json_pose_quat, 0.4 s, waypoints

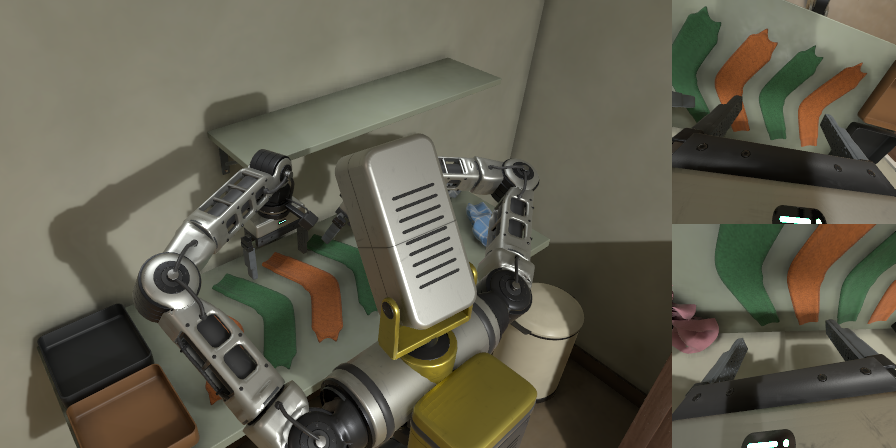R 459 -197 154, 48 13 -87, -26 97 0, 110. L 403 20 206, 0 0 -100, 0 100 0, 110. Base. Camera -302 468 917, 61 -52 -60, -65 -76 0
{"right": {"position": [0.459, -0.197, 0.154], "rotation": [0.257, -0.127, 0.957, 0.036], "gripper": 0.110}, "left": {"position": [0.403, 0.020, 0.206], "rotation": [0.000, 0.000, -1.000, 0.000], "gripper": 0.110}, "base": [0.000, 0.000, 0.000]}

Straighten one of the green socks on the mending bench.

{"right": {"position": [0.463, -0.180, 0.153], "rotation": [0.257, -0.129, 0.957, 0.037], "gripper": 0.105}, "left": {"position": [0.399, 0.024, 0.203], "rotation": [-0.014, -0.015, -1.000, 0.004], "gripper": 0.105}, "base": [0.000, 0.000, -0.001]}
